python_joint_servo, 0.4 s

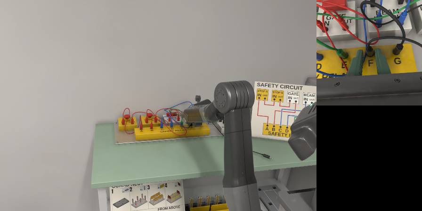R joints -6 31 86 -15 19 19, 706 -10 902, 71 -1 -71, -1 -100 0, 23. Torso joints 275. Base. Camera -498 411 1575, 89 -17 -41, -18 -98 2
arm.servo_j([-0.111, 0.533, 1.499, -0.256, 0.335, 0.326])
arm.gripper.move(0.023)
torso.move(0.275)
base.move(0.000, 0.000, 0.000)

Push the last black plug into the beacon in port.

arm.servo_j([-0.115, 0.457, 1.513, -0.227, 0.399, 0.271])
